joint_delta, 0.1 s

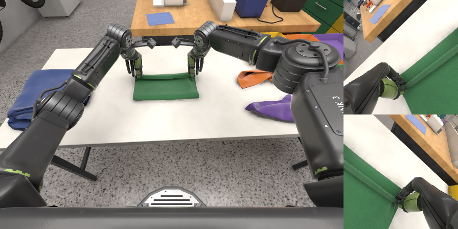R joints 91 15 -103 54 83 -59 38, 658 -95 46, -19 -2 -98, 98 9 -19, 0, tips 16 37 126, 22 52 126, 4 53 126, -13 47 122, -28 49 109. L joints 65 17 -47 62 39 -84 28, 647 155 47, -20 0 -98, -98 1 20, 1, tips 16 -35 126, 22 -51 126, 4 -51 125, -13 -47 122, -28 -49 109. Torso joints 349. Base. Head 0 55. Camera 97 0 507, 57 0 -82, 0 -100 0

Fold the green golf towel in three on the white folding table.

R487488502472498510487500t501521493i499490496m500496498r500500500l500500500 L498493498477494520492499t500479493i498511496m500504499r500500500l500500500 B500500500
